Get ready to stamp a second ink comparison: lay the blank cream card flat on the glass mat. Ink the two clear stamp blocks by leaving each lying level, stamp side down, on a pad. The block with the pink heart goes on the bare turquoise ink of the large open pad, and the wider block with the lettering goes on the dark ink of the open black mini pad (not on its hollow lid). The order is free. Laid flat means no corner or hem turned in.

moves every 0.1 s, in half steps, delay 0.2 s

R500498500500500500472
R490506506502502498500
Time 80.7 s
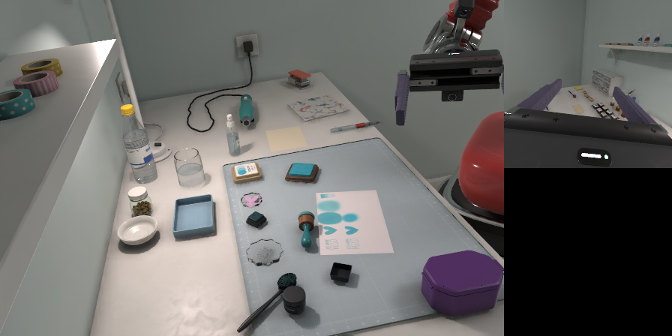C530 R558565383465507407407506535128

R472520517508502496500
R451538527512504492500
R433554536516506490500
R423562540520506489500
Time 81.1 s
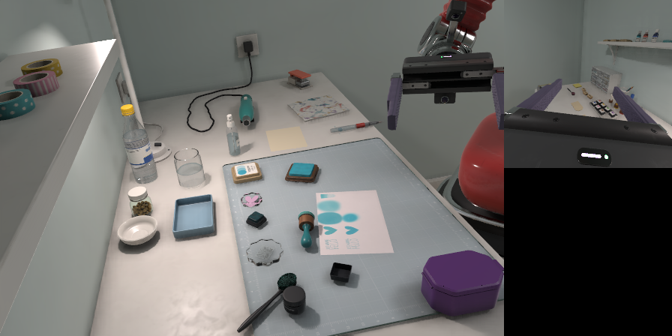C530 R554568385464511407407507536122

R421564542520506489500
R421562544520506489500
R421562544520506489500
R421562544522506491500
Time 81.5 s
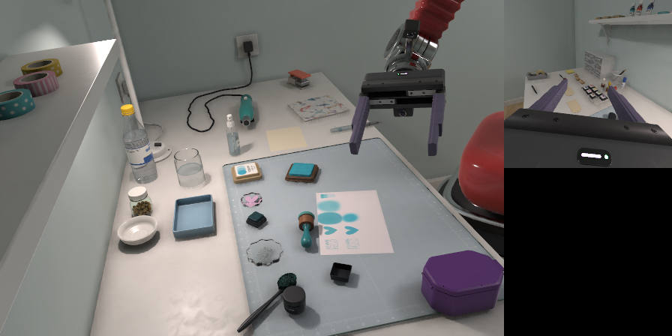C530 R538582394462525411409509541100

R423564544522504493500
R423562544520504493500
R423562544520504493500
R421562546520504495500
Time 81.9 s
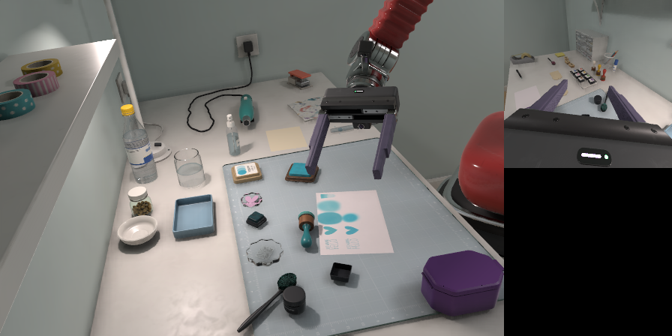C530 R521596403462540417411508544100

R421562546522504497500
R423562544522506497500
R425562542520504497500
R429566536520502497500
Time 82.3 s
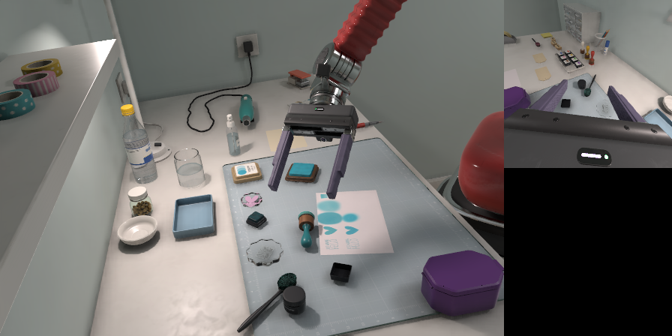C530 R505610413462553424412505547100

R439572526518502498500
R456574511516500498500
R472574499514498496500
R484560490510496496500
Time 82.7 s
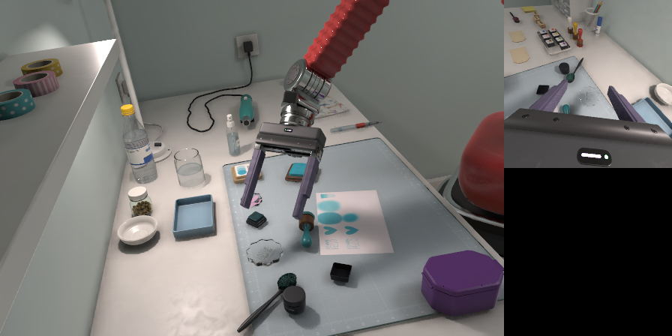C530 R491625420463564432412501548100

R490544488506498498500
R496524492
R500508496502500500500
hold
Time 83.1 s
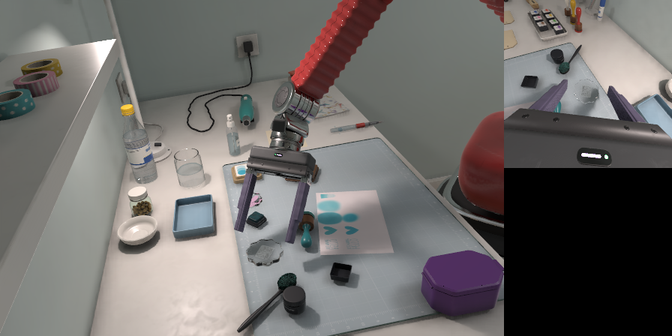C530 R487637418466569435411500546100

hold
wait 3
R502494500
R502492500
hold
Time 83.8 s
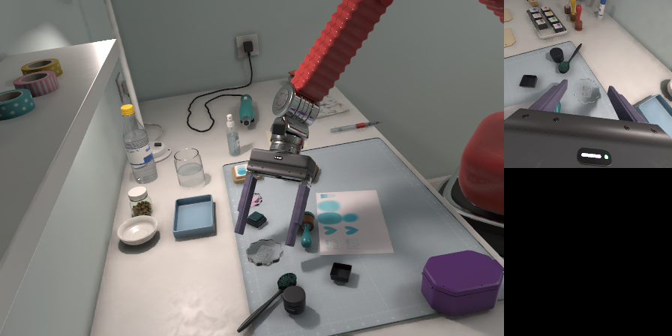C530 R487638418466569436411500546100

hold
R500498500
R500500498
R498504496
R498506494
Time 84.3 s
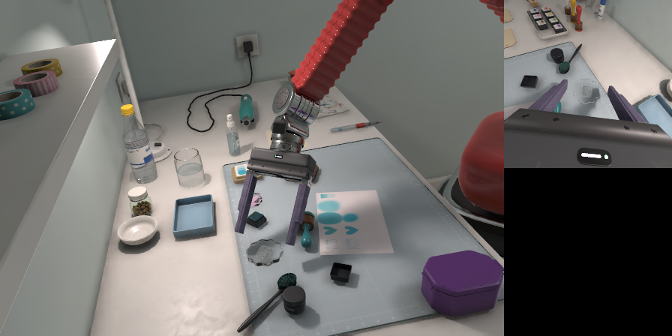C530 R487637418466569436411500546100

R498506492
R498504492
R496506494
R496506494
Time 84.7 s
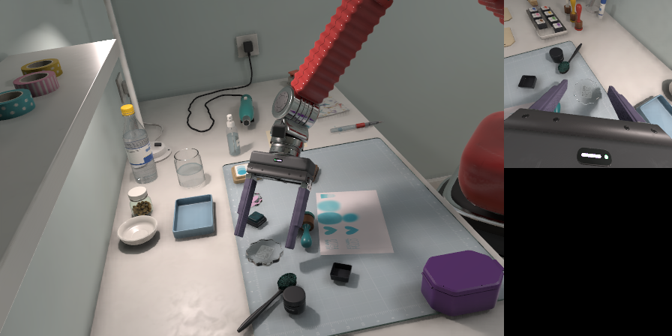C530 R487639417467569436411500546100

R498506494
R498506494
R498506496
R500508498
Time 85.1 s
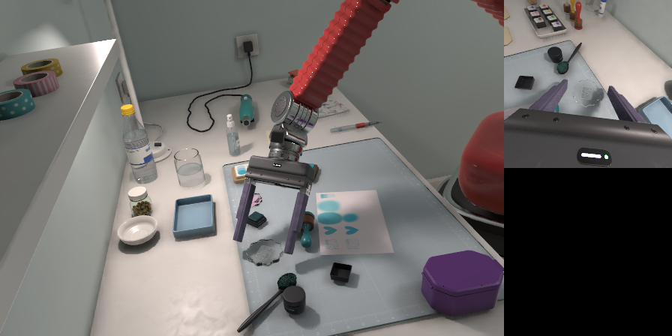C530 R486641415467569436411500546100

R502508498
R502508500
R500508500
R500510500
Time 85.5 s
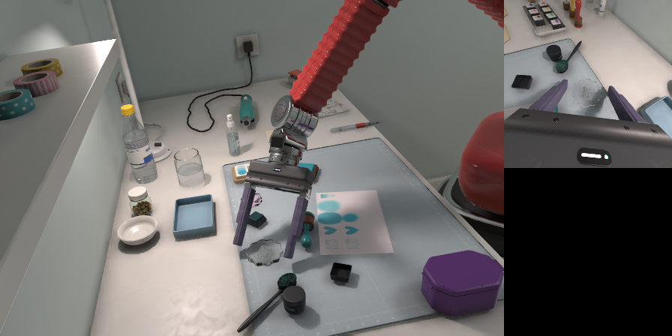C530 R486643415466569436411500546100

R500510500
R500498500
hold
hold
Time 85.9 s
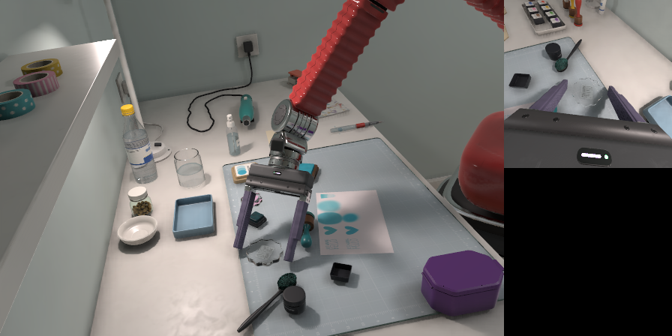C530 R486645415467569435411500546100

R502498500
hold
hold
R500498500500500500462
hold
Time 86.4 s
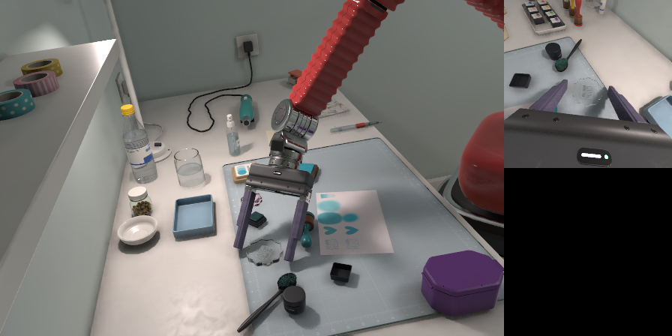C530 R486645415467569435411500546100

hold
hold
hold
hold
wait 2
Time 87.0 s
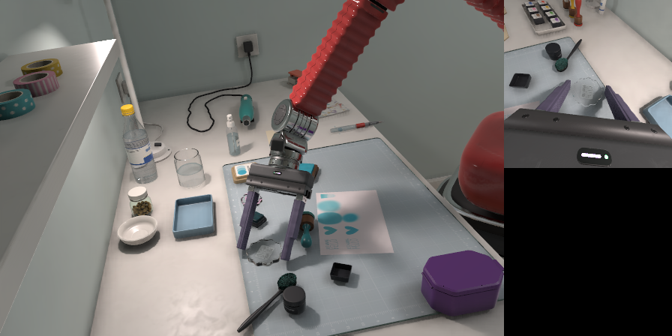C530 R486645415467569436411500546081

R502494498
R502474500
R500452504
R498444514
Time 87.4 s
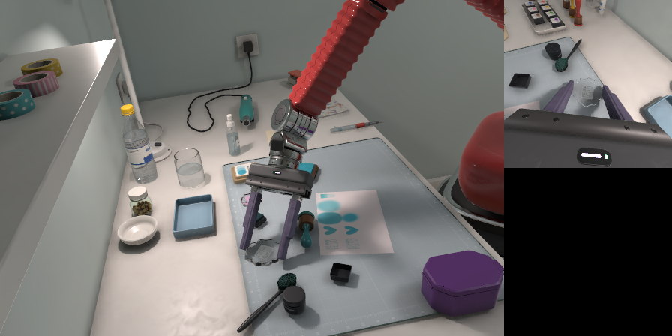C530 R486645415467569436411500546071

R497450522
R498468518
hold
hold
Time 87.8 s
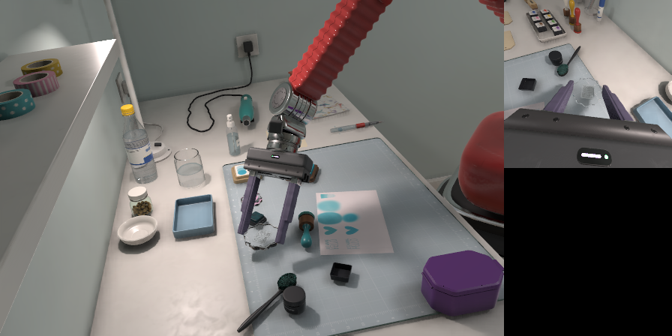C530 R486635417467569436411500546071

hold
hold
R497494526500504500500
R491494554500510500500
R488494578500514500500
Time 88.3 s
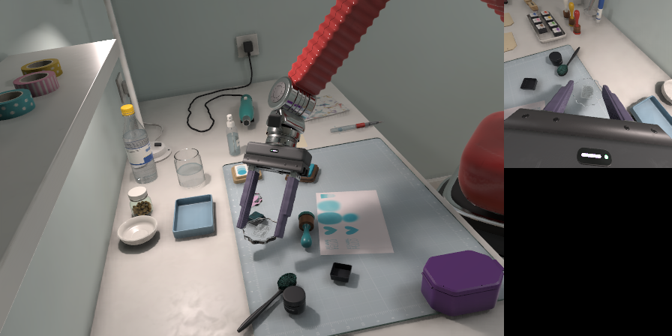C530 R485634418467569436411500546071

R488498586500516500500
R490506580502512500500
R492516562502508500500
R495520542
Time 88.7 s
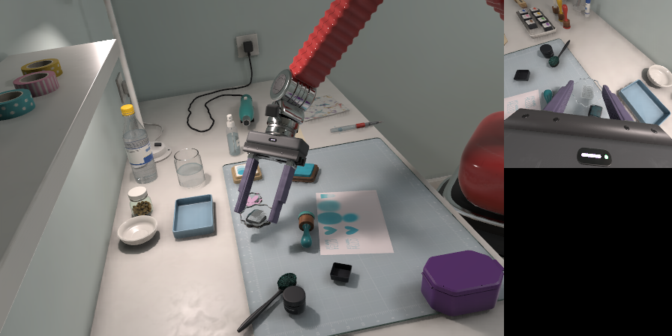C530 R483634433461569439416501554071

R497518528
R498510514
hold
hold
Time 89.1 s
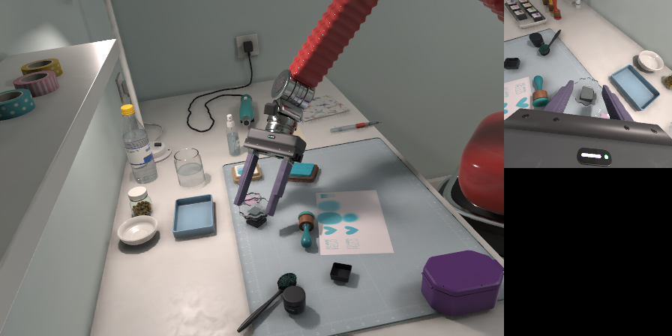C530 R482638443459569440418500557071

R502496498
R502500496
R500504494
R500508496
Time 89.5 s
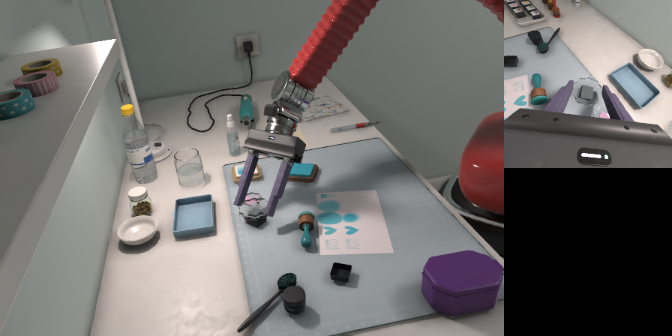C530 R482639444459569441418500557071

R500508498
R500508500
R500508500
R500498500
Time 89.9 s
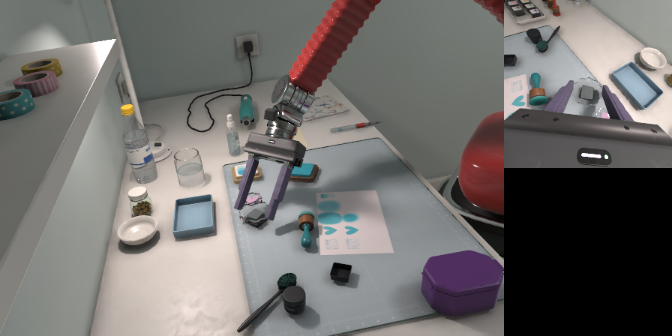C530 R482641443459569441418500557071

hold
hold
hold
hold
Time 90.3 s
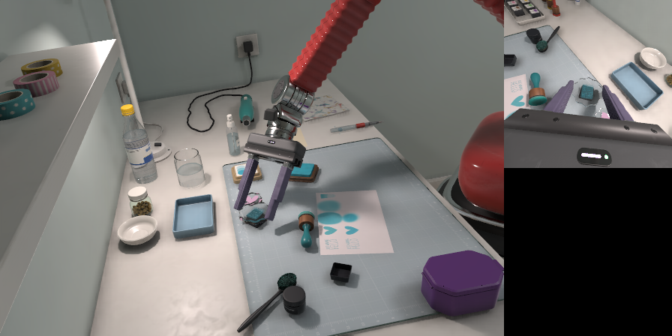C530 R482641443459569441418500557071

hold
R502498500500500500519
hold
hold
R500498500
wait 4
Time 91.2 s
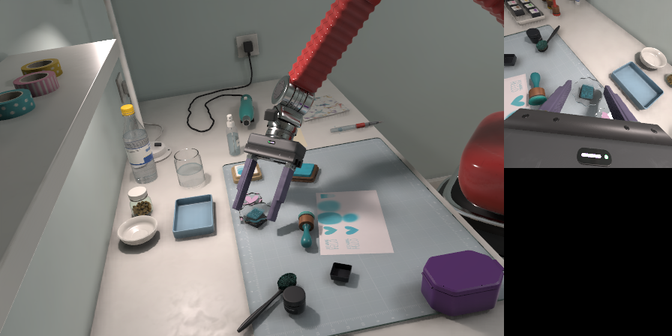C530 R482641443459569441418500557085

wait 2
R500472500
R500446506500500500489
R499432524500494500500
R497438544502488500500
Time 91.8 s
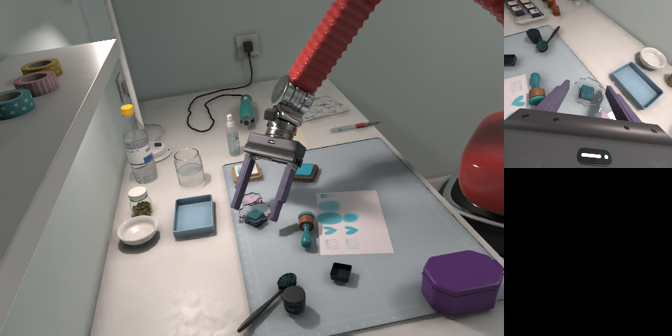C530 R482639443459569440418500557090

R494466562504484498500
R494500572504482496500
R496530564504484496500
R497542546504490498500
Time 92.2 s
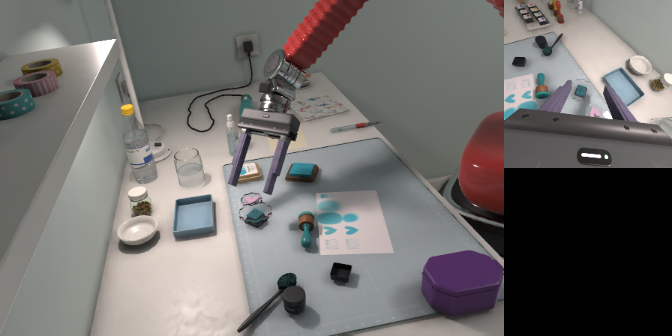C530 R481628451463570439414499551079

R497540528502496500500
R498532518
R498516508
R500504500
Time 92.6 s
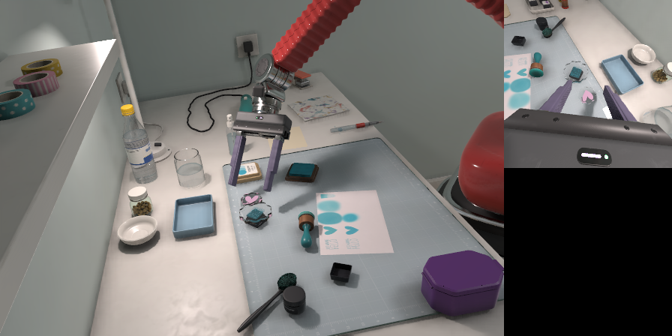C530 R480636462470572437410500544079

hold
hold
R500508496
R498520492
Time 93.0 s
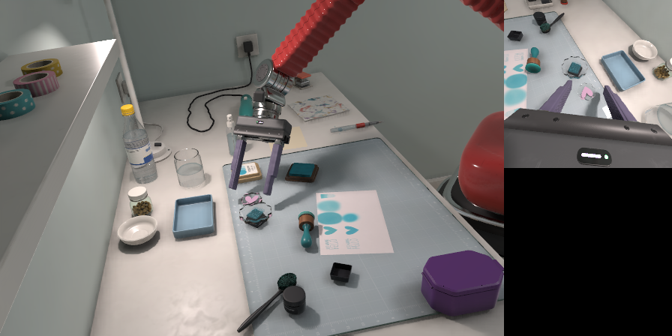C530 R480639463470572437410500544079

R498524490
R498520492
R500510496
R500502498
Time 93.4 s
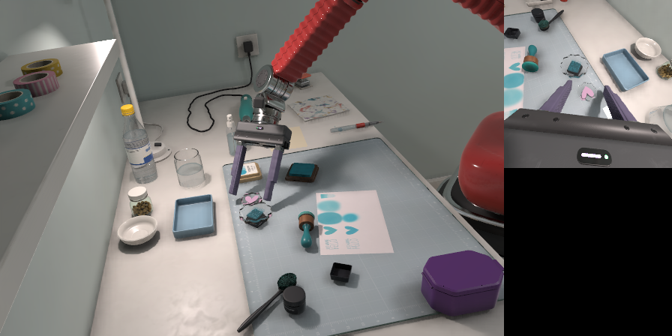C530 R480642461470572437410500544079

hold
hold
R502496500500500500462
hold
hold
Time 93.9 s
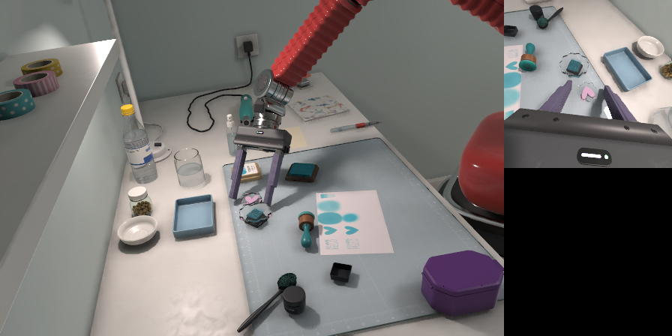C530 R479644461470572438410500544079

hold
hold
hold
hold
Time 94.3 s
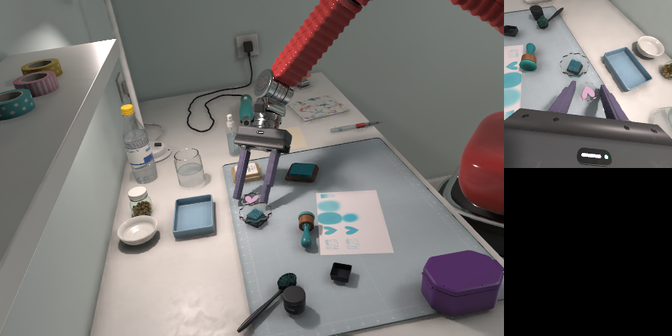C530 R480644461470572438410500544055

hold
R500492500
R500472500
R504450504500500500490
R512444510
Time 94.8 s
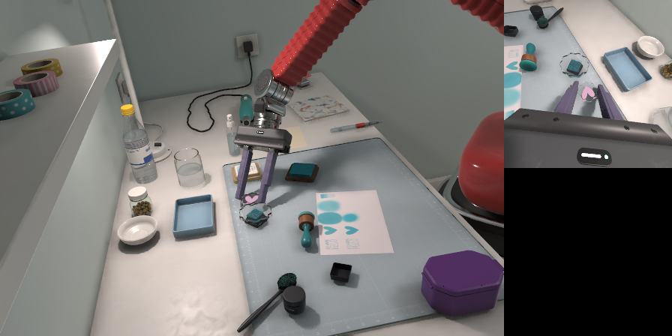C530 R480644461470572438410500544047

R518452513
R512470510
hold
hold
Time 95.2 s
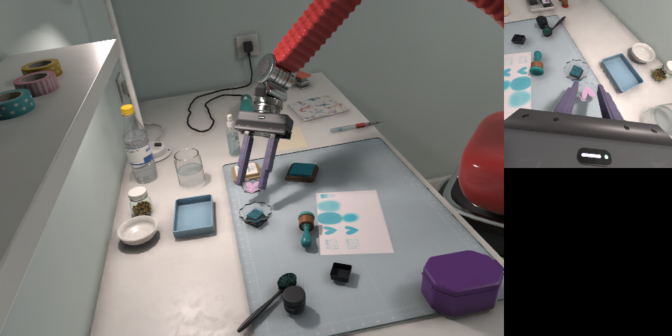C530 R481634463469572438410500544046

hold
hold
hold
R512496508498510500500
R525494519494520502500
